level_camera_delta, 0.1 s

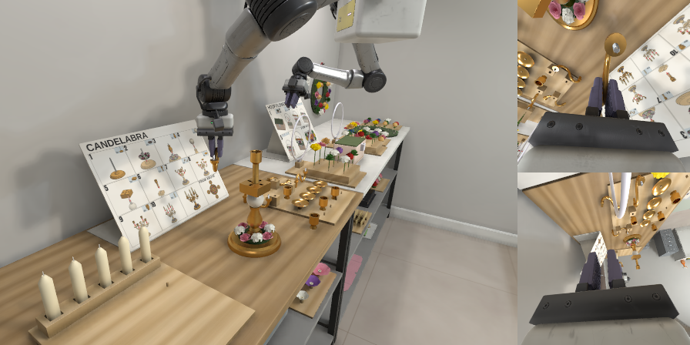R 138 172 1324, -29 82 -49, 85 0 -52, 15. L -113 247 838, 1 100 -2, -100 1 -2, 9. Base. Camera 473, 1 34 94, 100 -2 0

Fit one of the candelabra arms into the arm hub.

R500500500 L500487471500513500491 B500500500
